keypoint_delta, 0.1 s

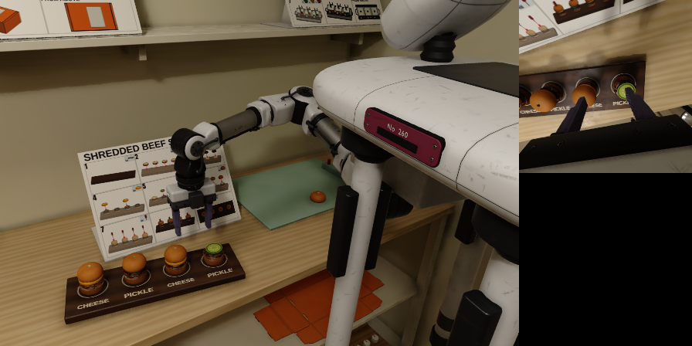R -159 550 820, -1 100 -1, 88 1 48, 69. Base. Camera 673, 1 43 90, 100 -2 0

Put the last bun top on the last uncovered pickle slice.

R539496537497500498505500503
